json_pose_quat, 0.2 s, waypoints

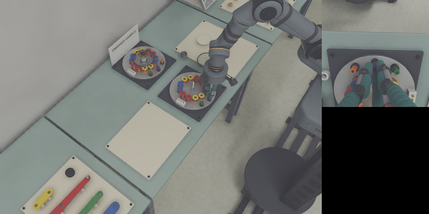R 498 168 913, 0 0 -100, -70 72 0, 11. Base. Camera 176 924 2035, 35 -42 -84, -79 -61 -2
{"arm": {"position": [0.498, 0.168, 0.913], "rotation": [0.002, 0.376, -0.927, 0.001], "gripper": 0.011}, "base": [0.000, 0.000, 0.000]}

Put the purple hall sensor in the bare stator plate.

{"arm": {"position": [0.498, 0.168, 0.904], "gripper": 0.007}}
